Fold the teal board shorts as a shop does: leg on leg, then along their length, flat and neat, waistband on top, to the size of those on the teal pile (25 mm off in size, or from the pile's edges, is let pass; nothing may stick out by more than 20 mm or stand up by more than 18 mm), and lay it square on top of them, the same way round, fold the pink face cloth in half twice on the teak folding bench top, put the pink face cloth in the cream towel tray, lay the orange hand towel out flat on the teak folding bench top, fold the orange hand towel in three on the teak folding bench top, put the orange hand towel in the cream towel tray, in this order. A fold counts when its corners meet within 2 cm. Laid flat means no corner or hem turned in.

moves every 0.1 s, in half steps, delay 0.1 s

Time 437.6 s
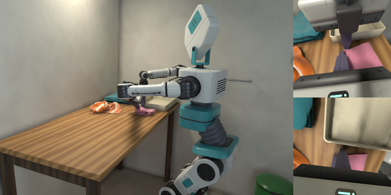C513 R493616662500600500593500463000e565541681 L485614657527571565593500462000e470555539

R503468503 L493492503
R510462502 L487486501
R515464500 L486480497
R516470497 L485478496
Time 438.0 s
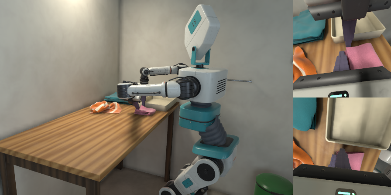C513 R494608662500600500593500463000e566538682 L484612658527571565593500462000e470554539

R520476491 L483478492495500502500
R525484487 L483476486491500504500
R530490485 L485474480491500504500
R532492479 L485476476491500504500
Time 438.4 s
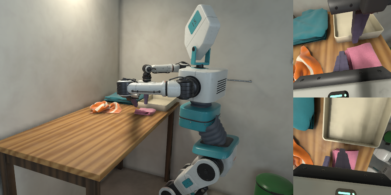C513 R499604660500600500593500463000e570535684 L480607655525574562593500462000e469551539

R531494480 L485480476491500504500
R527496482 L489484479493500503500
R520498487 L494488485
R513500490 L496492491498500501500
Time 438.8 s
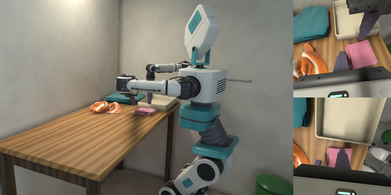C513 R506602656500600501593501463000e574534687 L477602650523578558593500462000e469546537

L498496495
hold
hold
hold
R499500498 L497500493498500501500
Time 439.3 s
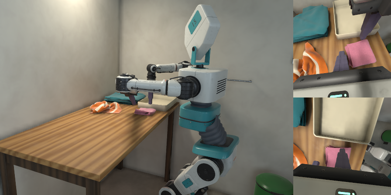C513 R507602655500600500593500463000e575534687 L477601649523579557593500462000e468545536

R498500496498500501510 L493496484495500502510
R498498495498500501508 L487492471491500504507
R496498495500500500512 L482490458489500505510
R492498491 L475488443485500505500
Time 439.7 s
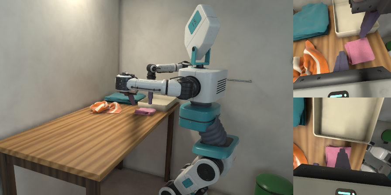C513 R507602654500600500593500463000e575534687 L476601647522581555593500462000e468543534

R490498487500500500518 L470486432481500506505
R488498483 L470484426479500507500
R485498480500500500519 L470484421478500510506
R484498479 L470486421478500510500e502466471
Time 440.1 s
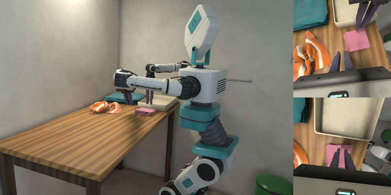C513 R505602652500600500593500463019e572534685 L469597631518589543593500463015e468537528

R484500479500500500505 L472488421479500507506e503468468
R483500477 L473488422481500506500
R480500474500500500506 L475488422481500506505
R476502469 L474488420483500505500
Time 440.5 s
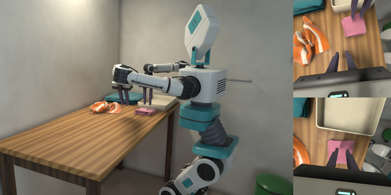C513 R501602647500600500593500463031e567534682 L463594614511595529593500463027e468531520

R475502467500502500505 L474490420484500507505
R474502466 L475492422484500507500
R474502466499500503503 L476490425485500505504
R476504469 L479494437486500504500
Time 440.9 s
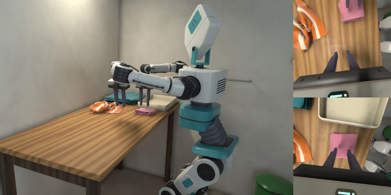C513 R496602641501600500593499462042e560534676 L457592598507598519593501463037e469529511

R480504474 L485496450489500505500
R485502480 L489496465491500504500
R491500489 L492498477
R496500495 L495500489
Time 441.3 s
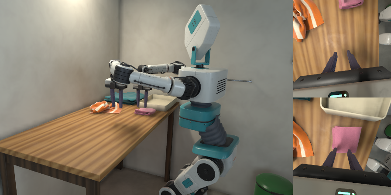C513 R491603634500600499593500462045e556534672 L453591584503600509593501463041e470528505

L498500496497500499500
hold
L501500502
R500502500
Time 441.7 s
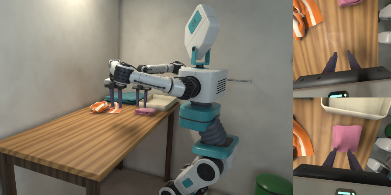C513 R490603633499600499593500462045e555534671 L452591583503600508593500463041e470528505

R499510498502496499500
R497520499502492499500
R497528499502494499500
R500532500
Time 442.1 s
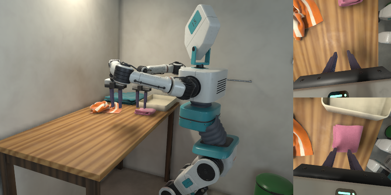C513 R490605633500600500594500465045e555535671 L453591583503600508593500463041e470528505

R502534499
R500532500
R500526500
R500518500
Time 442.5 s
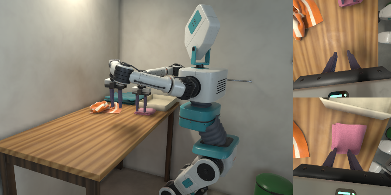C513 R490612633500600501594500466045e554539671 L453591583503600508593500463041e470528505

R500514500
R500514500
R500514500
hold
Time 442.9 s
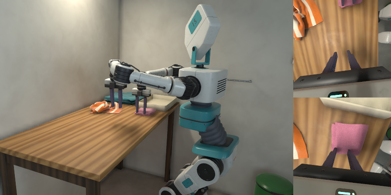C513 R490614633500600501594500466045e554540671 L453590583503600508593500463041e470528505

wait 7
R500510500
R500498500
R500482500
R500468500
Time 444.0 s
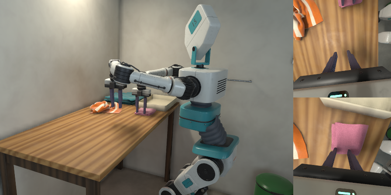C513 R490613633500600501594500466045e554540671 L453591583503600508593500463041e470528505

R500458500498498501497
R506470499500486500500
R511488500500476500500
R510496498500472500500
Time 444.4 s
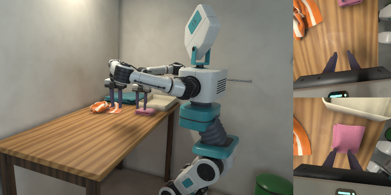C513 R490606633500600500596500470045e555536671 L453590583503600508593500463041e470528505

R512496497499470498500
R513496499499470498500
R513498499500470500496
R513498499500470500500
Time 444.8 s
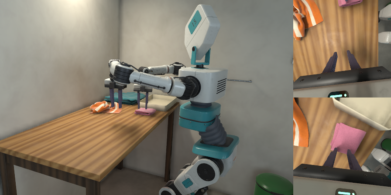C513 R493605632500600500600500493042e556536673 L453591583503600508593500463041e470528505

R510496498500472500500
R512496497500472500500
R511498500500472500500
R506498499500484500500
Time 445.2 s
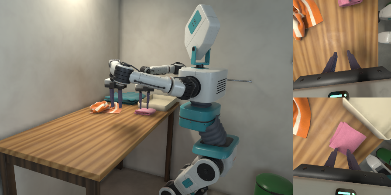C513 R495605632500600500599500513038e558536674 L453591583503600508593500463041e470528505

R502500499500496500497
R500500500500500500497
R500500500500500500497
R500500500500500500497
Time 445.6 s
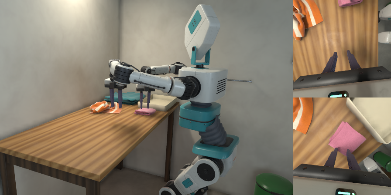C513 R496604632500600500597500523038e558536675 L453591583503600508593500463041e470528505

hold
hold
R505500498500486500500
R512500497500470500497
R514500498500466500500
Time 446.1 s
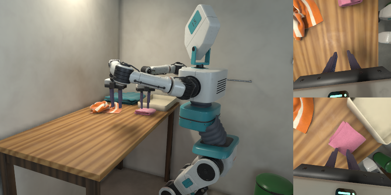C513 R497604632500600500597500524035e558536675 L453591583503600508593500463041e470528505

R514500498499466498500
R514502498499466498500
R514502498500468500496
R514500498500468500500
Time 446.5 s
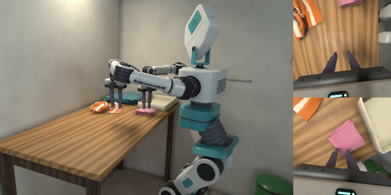C513 R500605631500600500586500552032e560537676 L453591583503600508593500463041e470528505

R514500498500466500500
R512500497500468500500
R510500498500472500500
R512502497499472498500
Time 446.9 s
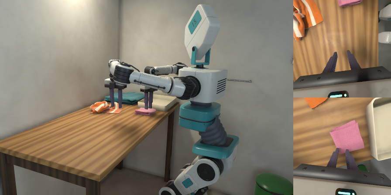C513 R503605631500600500570500571028e561537678 L453591583503600508593500463041e470528505

R512502497499472498497
R510502498500474500500
R510500498500472500496e503492501
R510500498500472500500e503492501
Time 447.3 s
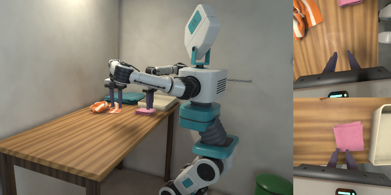C513 R505605630500600500553500585028e562538679 L453591583503600508593500463041e470528505

R508504499500474500500
R504518500500484500500
R502530499
R502532499
